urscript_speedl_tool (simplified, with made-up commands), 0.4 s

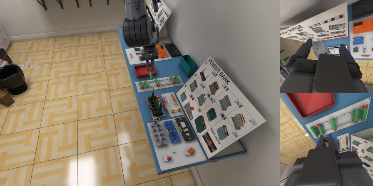R 62 672 835, 7 99 -10, 100 -7 6, 17. L 131 508 1387, 14 93 33, -23 35 -91, 94. Base. Camera 1622, 0 73 68, 100 0 0

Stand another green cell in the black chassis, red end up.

right: speedl(in_tool([-0.152, 0.035, -0.150, -0.16, 0.80, 0.38]), a=5)
right: rq_move(255)
left: speedl(in_tool([0.000, 0.000, 0.000, 0.00, 0.00, 0.00]), a=5)
left: rq_move(0)
set_base([0.000, 0.000, 0.000])
